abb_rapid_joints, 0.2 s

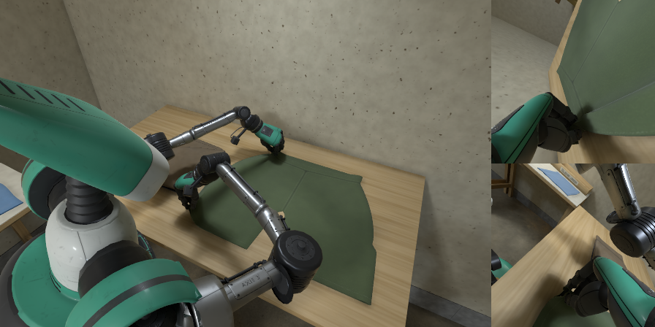R joints 90 9 -84 100 95 -64 -28, 328 174 66, 0 -1 -100, -42 91 -1, 0, tips 14 36 124, 22 51 126, 2 50 126, -13 47 121, -28 49 109. L joints 74 28 -39 49 74 -60 -75, 751 249 34, 41 13 -90, -38 92 -4, 0, tips 16 -38 124, 21 -53 126, 4 -47 126, -12 -47 122, -28 -49 109. Torso joints 179. Base. Camera 80 -460 762, 46 62 -63, 80 -60 -1
T_ROB_R: MoveAbsJ [89.5,9.3,-83.6,100.5,95.3,-63.6,-27.7], vmax, fine, tool0;
T_ROB_R: g_MoveTo 0.0;
T_ROB_R: Set_thumb [14.1,36.0,124.5];
T_ROB_R: Set_index [22.3,51.0,125.7];
T_ROB_R: Set_middle [1.5,49.7,126.5];
T_ROB_R: Set_ring [-12.5,46.8,121.5];
T_ROB_R: Set_little [-27.6,48.7,109.3];
T_ROB_L: MoveAbsJ [74.2,27.8,-39.2,48.5,74.0,-60.1,-74.9], vmax, fine, tool0;
T_ROB_L: g_MoveTo 0.0;
T_ROB_L: Set_thumb [15.9,-37.7,124.2];
T_ROB_L: Set_index [21.2,-53.4,126.3];
T_ROB_L: Set_middle [3.7,-47.3,125.5];
T_ROB_L: Set_ring [-12.4,-47.3,121.9];
T_ROB_L: Set_little [-27.5,-49.0,109.3];
Set_torso [179.2];
Set_base [0.0,0.0,0.0];

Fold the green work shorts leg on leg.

T_ROB_R: MoveAbsJ [91.2,10.8,-80.9,101.5,97.8,-66.2,-27.7], vmax, fine, tool0;
T_ROB_R: Set_thumb [18.9,68.4,108.9];
T_ROB_R: Set_index [19.0,33.3,117.4];
T_ROB_R: Set_middle [4.7,38.3,120.3];
T_ROB_R: Set_ring [-12.5,46.7,121.4];
T_ROB_R: Set_little [-27.5,49.0,109.3];
T_ROB_L: MoveAbsJ [75.1,27.6,-39.7,49.3,72.8,-60.7,-72.7], vmax, fine, tool0;
T_ROB_L: Set_thumb [19.4,-68.6,109.1];
T_ROB_L: Set_index [19.7,-33.8,117.2];
T_ROB_L: Set_middle [4.8,-38.6,120.6];
T_ROB_L: Set_ring [-12.4,-47.2,121.9];
T_ROB_L: Set_little [-27.3,-49.1,109.3];
Set_base [0.0,0.1,0.0];
